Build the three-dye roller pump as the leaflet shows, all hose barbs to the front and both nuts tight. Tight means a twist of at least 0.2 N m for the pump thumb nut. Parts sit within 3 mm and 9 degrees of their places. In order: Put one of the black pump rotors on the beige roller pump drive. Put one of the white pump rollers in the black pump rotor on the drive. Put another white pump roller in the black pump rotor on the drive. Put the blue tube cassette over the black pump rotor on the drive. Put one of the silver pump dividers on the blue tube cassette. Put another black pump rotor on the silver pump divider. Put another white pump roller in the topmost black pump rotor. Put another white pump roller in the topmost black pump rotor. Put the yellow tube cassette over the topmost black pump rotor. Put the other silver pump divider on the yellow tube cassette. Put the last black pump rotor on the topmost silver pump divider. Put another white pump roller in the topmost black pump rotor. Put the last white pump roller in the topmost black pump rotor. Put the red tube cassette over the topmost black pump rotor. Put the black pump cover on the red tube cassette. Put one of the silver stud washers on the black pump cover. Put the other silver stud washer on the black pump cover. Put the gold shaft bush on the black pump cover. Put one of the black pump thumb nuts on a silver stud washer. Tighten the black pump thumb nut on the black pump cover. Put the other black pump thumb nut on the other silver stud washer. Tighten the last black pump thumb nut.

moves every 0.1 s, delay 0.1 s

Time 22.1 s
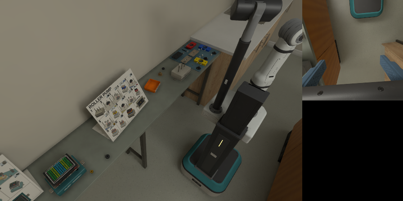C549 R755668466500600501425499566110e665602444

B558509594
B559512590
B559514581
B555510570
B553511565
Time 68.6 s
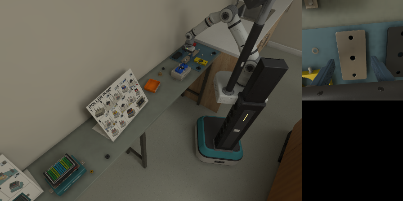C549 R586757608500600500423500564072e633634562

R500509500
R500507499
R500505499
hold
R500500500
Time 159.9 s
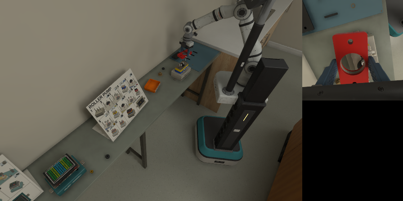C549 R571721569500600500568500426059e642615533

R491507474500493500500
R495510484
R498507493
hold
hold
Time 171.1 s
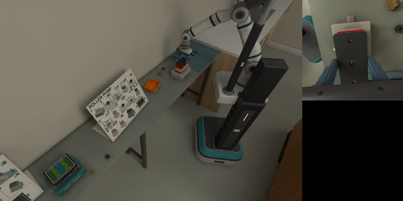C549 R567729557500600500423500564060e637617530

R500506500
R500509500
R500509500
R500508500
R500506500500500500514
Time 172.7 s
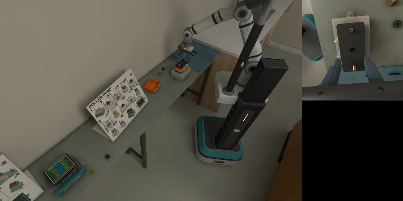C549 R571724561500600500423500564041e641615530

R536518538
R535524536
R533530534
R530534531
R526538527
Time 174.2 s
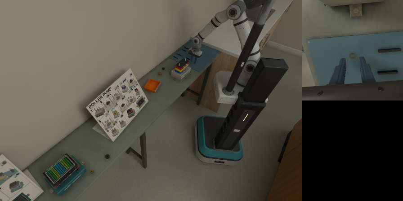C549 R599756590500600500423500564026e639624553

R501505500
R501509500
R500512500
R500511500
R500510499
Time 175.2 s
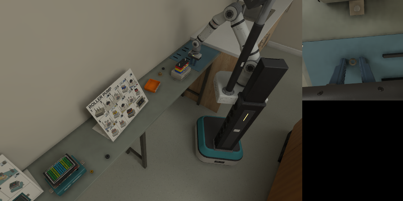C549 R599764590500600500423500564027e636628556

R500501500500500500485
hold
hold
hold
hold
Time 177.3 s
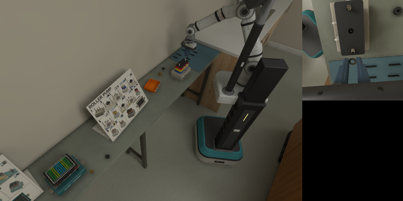C549 R575722567500600500423500564014e644614532

hold
hold
R501507500503500497500
R501513500506500495500
R500514500505500496500
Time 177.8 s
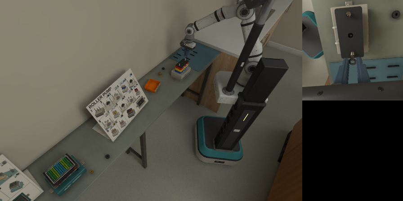C549 R574722566501600501423500564014e643614531

R500510501
R501507501
R500506500
R500505499
R500505500
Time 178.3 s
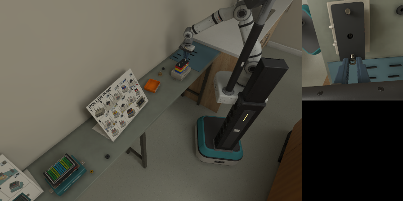C549 R574727566505600506423500564014e640616532

R500504500
R500505500
R500507500
R500508500
R500508500
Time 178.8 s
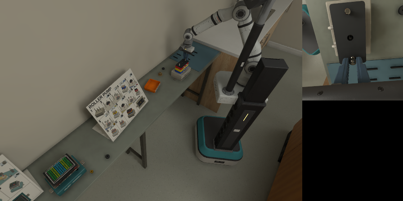C549 R574730566505600506423500564014e639617532

R500506500
hold
hold
R500501500500500500514
R500501500500500500508
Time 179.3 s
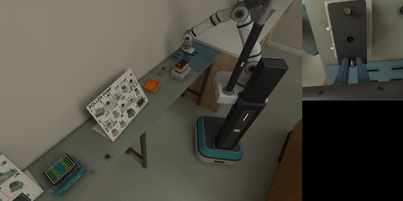C549 R574732566505600506423500564014e638617533

hold
hold
hold
hold
hold
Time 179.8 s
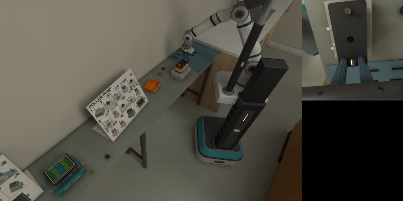C549 R574732566505600506423500564022e638617533

hold
R500488500
R500476503500500500532
R503477520
R507490539
R508504553499500500500
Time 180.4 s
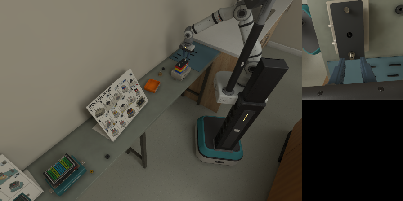C549 R575726569505600506423500564034e641616532

R509512556499499501500
R510516556
R510517556500499501500
R509519556499500501500
R509520555499500501500
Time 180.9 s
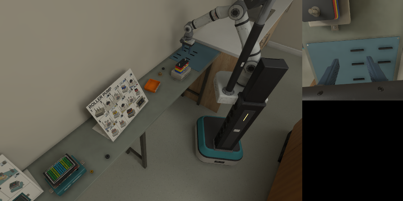C549 R579731596503600504423500563054e638622547

R509521555499499501500
R509521555499499501500
R510522554
R510523553499500501500
R509524551
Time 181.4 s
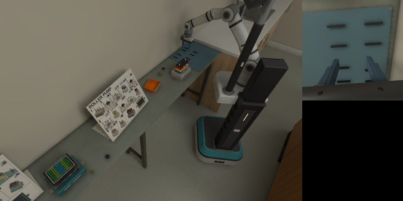C549 R584741624502600501422501563054e636635565

R508524549500499501500
R507522542500499501500
R505520534
R504517523
R502514515
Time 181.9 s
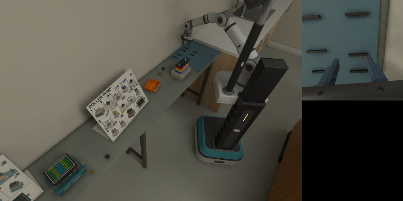C549 R588753647500600499422501562054e635651581

R501508507
hold
hold
hold
R500505499
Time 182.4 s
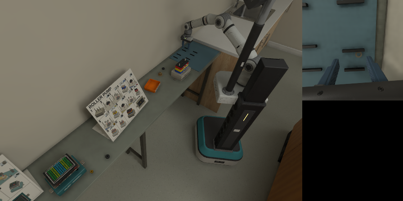C549 R589757651500600500422500562054e635656584

R500509499
R500511499
R500509500
R500508500
R500508500
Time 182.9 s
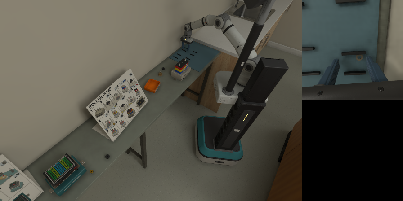C549 R589761651500600500422500562054e634657584

R500507500
R500505500
hold
R500501500500500500460
R500501500500500500460
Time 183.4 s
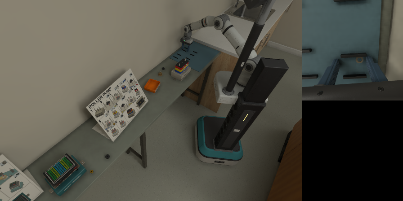C549 R589763651500600500422500562054e634659585

R500501500500500500460
hold
R500501499500500500467
hold
hold
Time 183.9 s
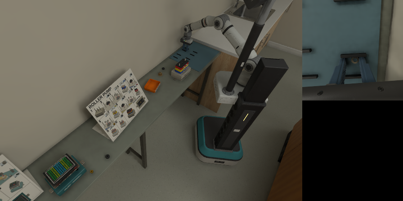C549 R589763651500600500422500562022e634659585

hold
hold
hold
R500490500
R500478496
R496470482
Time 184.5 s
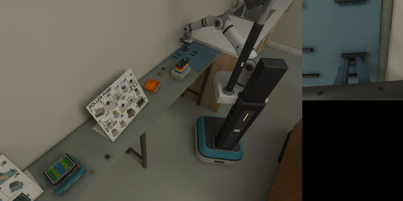C549 R589761651500600500422500562015e634658585

R491470466
R487473455
R486475451500501500500
R486477449
R484477448
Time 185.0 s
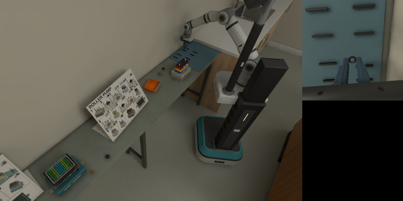C549 R583747632500600501422500563015e634643573

R485478448
R485479448
R486480449499501500500
R486480449
R486481449
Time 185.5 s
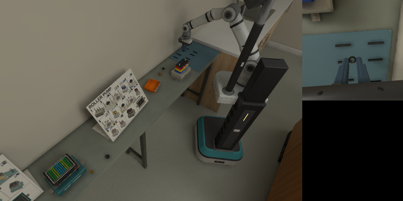C549 R576737606500600500423500563015e634629556

R486481448
R486482448
R485482448500501500500
R485483448
R486484448
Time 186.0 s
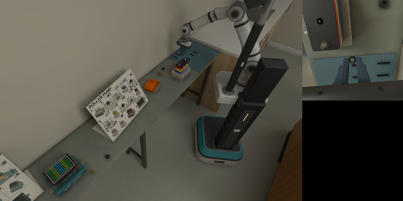C549 R568727579500600501423499564015e636621541

R487485449
R487487452
R488490459
R490494466
R493499475
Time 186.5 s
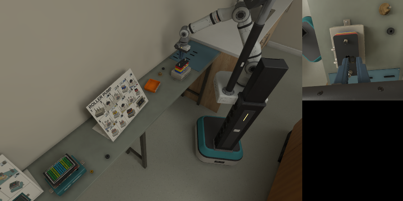C549 R562721556500600501423500564015e637617529

R495502482
R498502491
R499501497
hold
R500500500
R500501500
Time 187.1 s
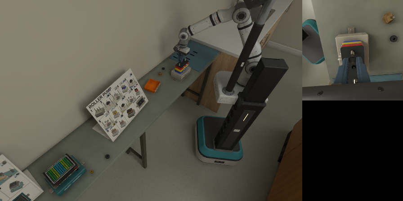C549 R560721549500600500423500564015e636617526

R501506500
R500512500
R500514500
R500511500
R501507500
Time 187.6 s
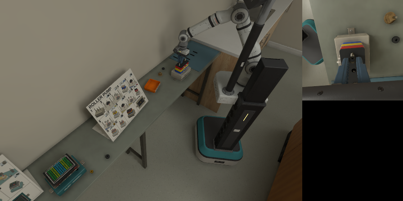C549 R560726549500600500423500564015e635618526

R500505500
R500505500
R500505500
R500504500
R500505500
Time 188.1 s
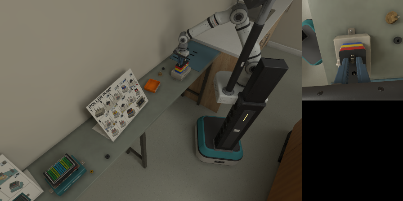C549 R560729549500600500423500564015e633619527

R500507500
R500508500
R500507500
R500505500
R501503500
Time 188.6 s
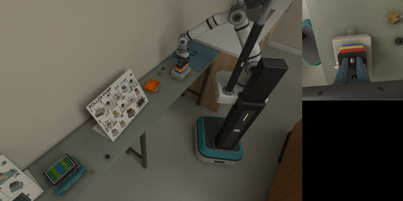C549 R560732549500600500423500564015e632620527

hold
hold
R500501500500500500507
hold
hold
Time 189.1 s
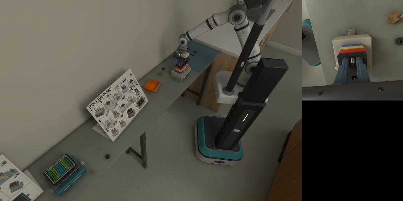C549 R560732549500600500423500564015e632620527

hold
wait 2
R501489500
R501477501500501500500
R504466510500503500500
R509465521500506500500
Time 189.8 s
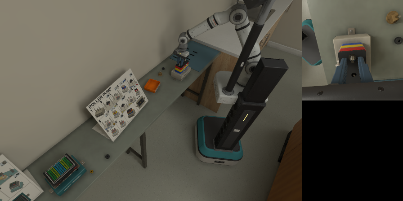C549 R560728550500600500423500564022e634618527

R514468534500509500500
R519474541500511500500
R520479544500512500500
R518483542500511500500
R516488536500509499500
